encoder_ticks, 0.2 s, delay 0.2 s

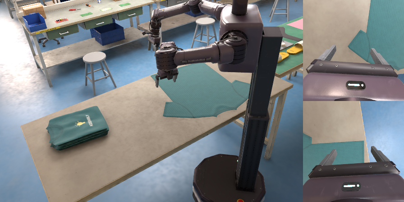R joints 94 47 -120 48 -59 26 -118, 616 -466 250, 17 13 -98, 59 -81 0, 110. L joints 90 20 -106 105 -57 -14 -62, 443 -44 249, 20 -27 -94, -81 -59 0, 110. Torso joints 902. Base. Camera 162 1372 1147, 21 -79 -58, -98 -21 -8
3119,2583,678,2594,1373,2347,705,110,3067,2278,845,3243,1399,1884,1337,110,902,0,0,2048

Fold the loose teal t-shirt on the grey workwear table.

3129,2585,675,2599,1367,2348,705,110,3071,2280,852,3248,1391,1887,1341,110,854,0,0,2048
